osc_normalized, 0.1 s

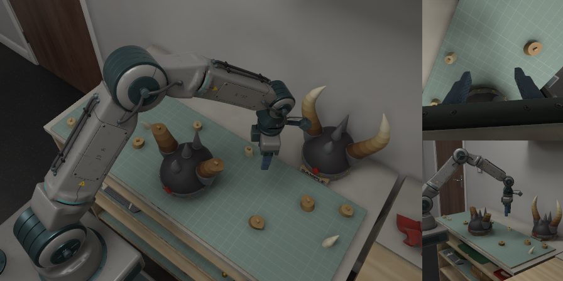R 576 -226 198, -1 -1 -100, -81 -59 1, 69. Base. Camera 9 -441 1042, 49 34 -80, 59 -80 2

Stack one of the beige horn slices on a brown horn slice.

[0.025, -0.087, -0.034, -0.004, 0.001, -0.118, -0.26, 0.000, 0.000, 0.000]
